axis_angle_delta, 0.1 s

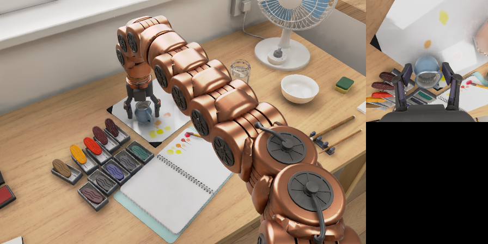R 751 -107 32, 0 0 -100, -45 -89 0, 70. Camera 62 164 746, 60 -36 -72, -52 -85 -1

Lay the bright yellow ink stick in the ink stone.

position: 0.0 0.0 3.3; rotation: -0.32 -0.95 -0.04 0.1
